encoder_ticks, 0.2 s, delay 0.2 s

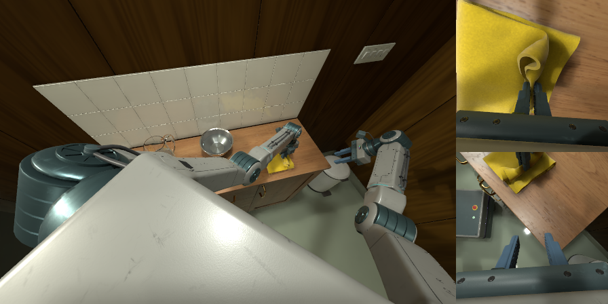R joints 48 7 45 33 -98 -100, 738 -220 951, -6 48 -88, 99 13 0, 40. L joints 43 -17 36 -5 -79 66, 698 5 835, 0 -12 -99, 80 -60 7, 6. Torso joints 895. Camera 117 36 1594, 47 29 -83, 52 -85 0
2596,2124,2556,2423,931,914,40,2540,1855,2455,1986,1153,2794,6,895

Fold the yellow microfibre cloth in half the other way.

2596,2124,2555,2423,931,914,40,2543,1855,2448,1986,1156,2795,40,895
